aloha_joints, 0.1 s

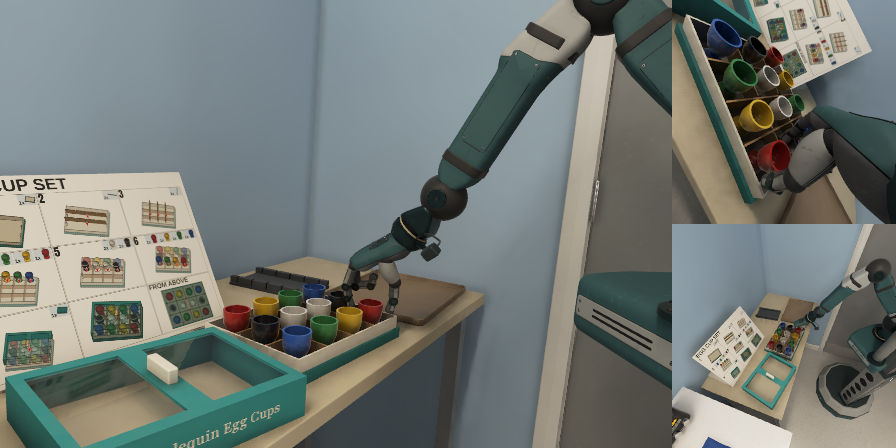R joints -53 33 119 -11 -20, 378 429 62, 20 -8 -98, 36 93 0, 37, tips 15 11 124, 14 82 126, 7 44 68. Torso joints 618. Base. Camera -521 615 354, 98 -13 -16, -12 -99 6
[-0.927, 0.583, 2.070, -0.186, -0.343, 0.38, 0.015, 0.011, 0.124, 0.014, 0.082, 0.126, 0.007, 0.044, 0.068, 0.618, 0.000, 0.000, 0.000]

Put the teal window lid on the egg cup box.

[-0.928, 0.567, 2.073, -0.172, -0.343, 0.37, 0.015, 0.012, 0.124, 0.015, 0.082, 0.126, 0.006, 0.044, 0.074, 0.618, 0.000, 0.000, 0.000]
